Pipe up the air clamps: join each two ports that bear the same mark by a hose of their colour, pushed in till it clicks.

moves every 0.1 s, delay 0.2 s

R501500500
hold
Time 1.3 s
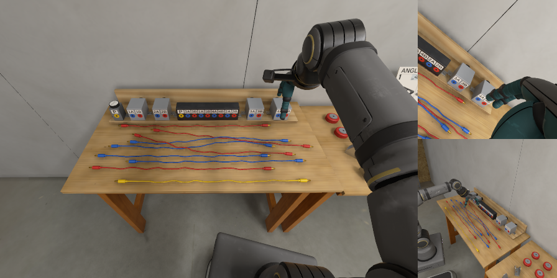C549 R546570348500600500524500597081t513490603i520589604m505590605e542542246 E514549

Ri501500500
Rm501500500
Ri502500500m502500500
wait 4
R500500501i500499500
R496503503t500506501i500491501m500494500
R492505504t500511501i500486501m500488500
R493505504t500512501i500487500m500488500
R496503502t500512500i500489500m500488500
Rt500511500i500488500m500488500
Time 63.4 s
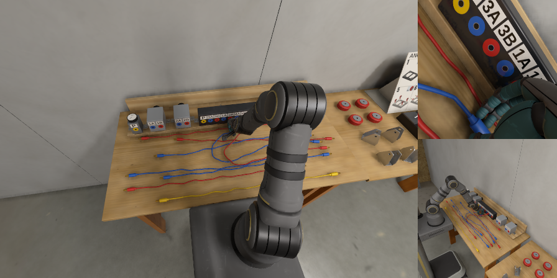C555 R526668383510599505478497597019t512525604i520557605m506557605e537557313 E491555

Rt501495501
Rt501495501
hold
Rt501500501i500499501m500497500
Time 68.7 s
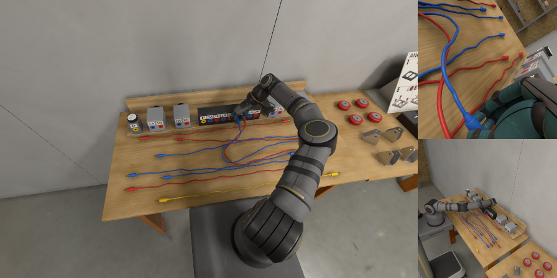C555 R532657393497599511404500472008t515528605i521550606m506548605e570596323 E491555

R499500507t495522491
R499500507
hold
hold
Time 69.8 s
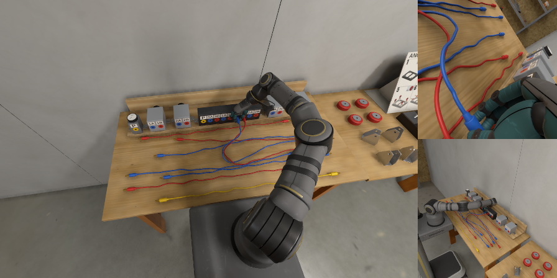C555 R531657394497599510404500472009t515528605i521550606m506548605e568596324 E491555

R505505479502487498500t500498500i500502500m500502500
Rt500496500i500504500m500505500
Rt499498500i499502500
hold
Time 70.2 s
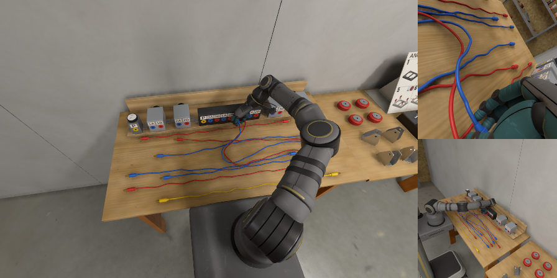C555 R533658388497599512408502460014t515525605i521553606m506551606e572594321 E491555

R500499500t498501500m500501500
R500499500500499500500t498505500i500495500m499496500
R500499500501493499500t499507500i500493500m499494500
R499499499502487498500t500507499i500493499m500494499
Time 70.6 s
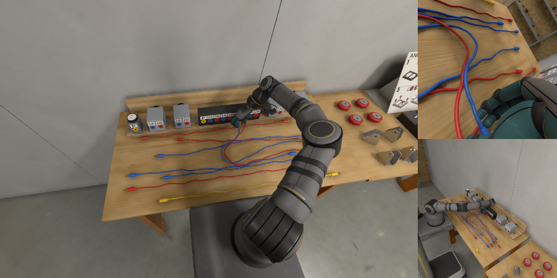C555 R533658388497599512409503459019t514524605i520555606m506555606e572594321 E491555

R499499499502487498500t500507499i499492499m500494499
Rt500504500i499493500m500494500
Rt500501499i499493499
R500500500500499499500t500501499i499491498m500495500
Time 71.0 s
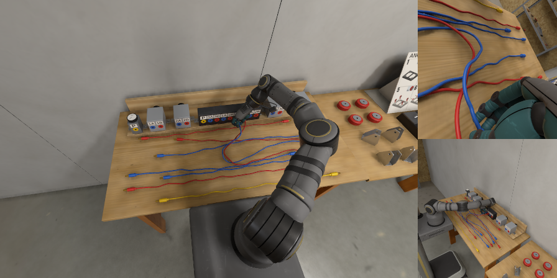C555 R533658388497599514415505448005t513530605i521548606m505547605e570594322 E491555

Rt500510497m500497498
R500500501t502524492i496488495m499492495
Rt504535483i494483492m498487491
R500499502t505536480i494481490m498485490
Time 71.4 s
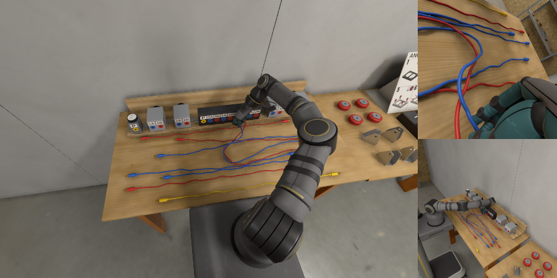C555 R533658387498599514415506447002t513529605i521544606m505544605e569594323 E491555

R499499503500501501500t505535480
R499499505
R499499507
R499499509
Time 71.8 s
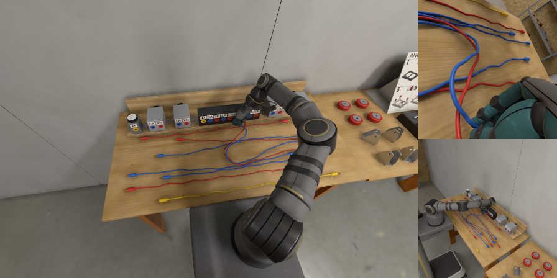C555 R533658388498599513415505447000t514533604i520542605m506544605e569595323 E491555

R498499512
R497500514
R497500515501500500500
R497500515
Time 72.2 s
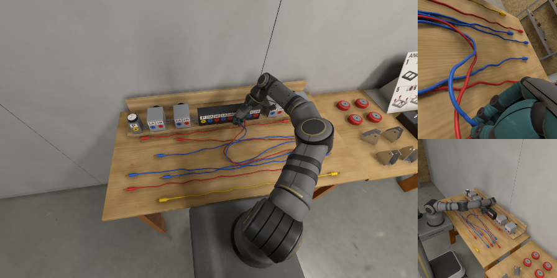C555 R533658390498599513415505447000t515535604i520543606m507546605e567596325 E491555

hold
hold
Rt501527483
hold
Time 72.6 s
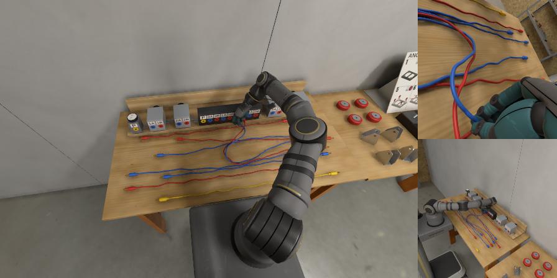C554 R532658391498599512416505447000t517538603i521545606m508549606e565597327 E491555

hold
R497499512
R497499514
hold
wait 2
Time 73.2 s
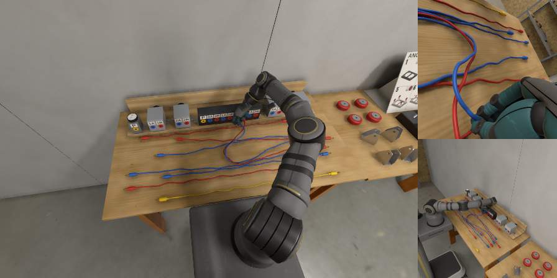C554 R532658392498599512416505446000t518539603i521546606m508550607e564597328 E491555

hold
R497499513
R497499513
R497498512
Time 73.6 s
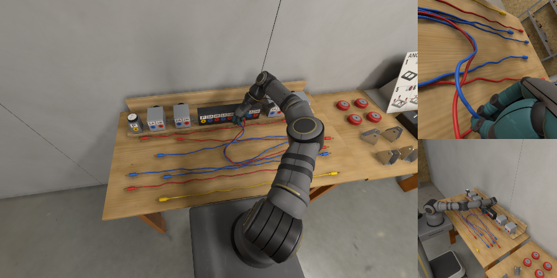C555 R532658392498599512416505446000t520541602i522547607m508551607e564597328 E491555

hold
hold
hold
hold
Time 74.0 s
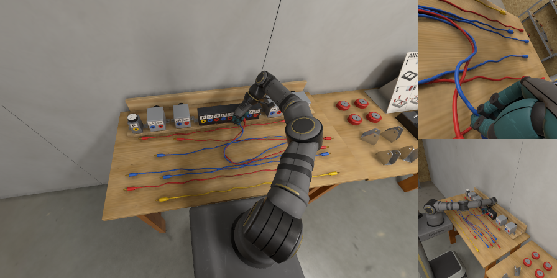C554 R532658393498599512416505446000t521541602i522548607m507551607e563598328 E491555

R498499505501501500500t498523485
R500499499500500500500t496516491i494483493m497483491
R501499499t494499499i497495497m498494495
R500499499t493485502i499506499m499502497
R500497497501501501500t494483502i500508499m497505498
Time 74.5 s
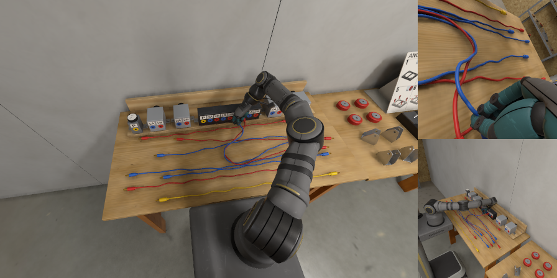C555 R533659391498599512416505446000t519541602i520547606m508550607e565597326 E491555

R500496493502502501500t494484502i500507499m498505499
R500497492t496490501i500505499
Rt499498501i500501500m500501500
Rm500499500
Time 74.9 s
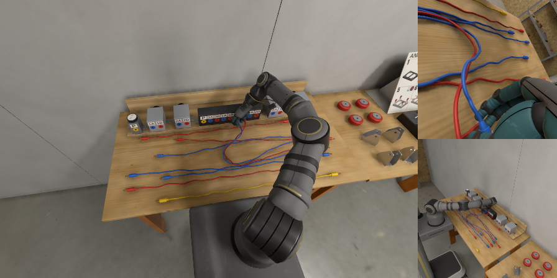C555 R533658389498599514415505447019t513524604i520555605m505555605e568595323 E491555

R500499500t501503500
Ri500499500
hold
hold
R499499499t500505500i500496500m500496500
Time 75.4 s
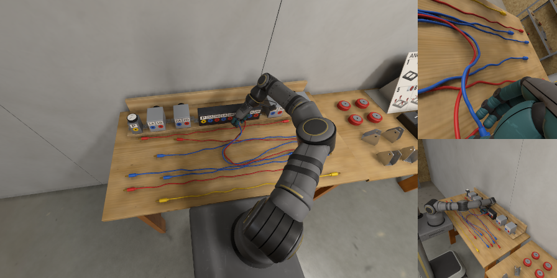C555 R533658388498599514415505447018t513524604i520555605m505554605e569594323 E491555

R499498499500499500500
R499498499i500496500m500496500
Rt500504500i500496500m500496500
Rt500504500i500495500m500496500
Rt500504500i500495500m500496500
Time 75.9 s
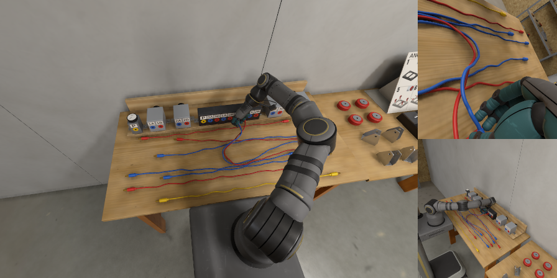C555 R533657388498599514415505447010t513528604i520551605m505551605e569594323 E491555

Rt500499500i499494500m500496500
Ri499493499m500495500
R500500501500501500500i499492499m500501500
R500500502t500501500i499492498
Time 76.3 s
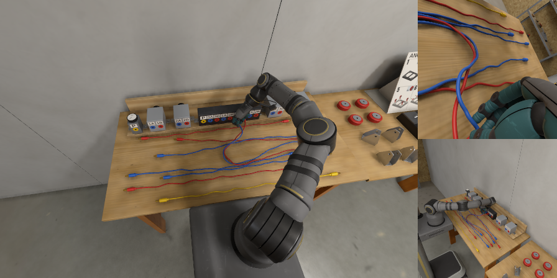C555 R532657388498599514416505447005t513530605i521548606m505546605e569594323 E491555

R500500503i499492498m500502500
R500500505t500509497i498494497m500495498
R500500507t500509497i497494497m500494498
R499500509i497493498
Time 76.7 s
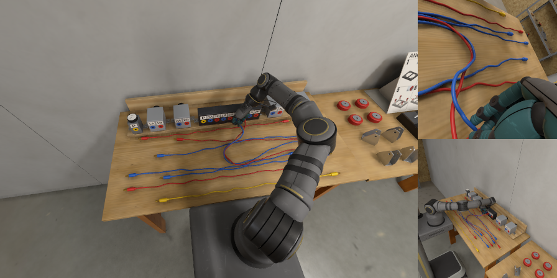C555 R532657388498599514415505447004t513529605i522545606m505547605e569594323 E491555

R499500510t500508497m499495498
R498500512t499508498i496490497m499493498
R498501513t498505499i496491497m499494498
R498501513
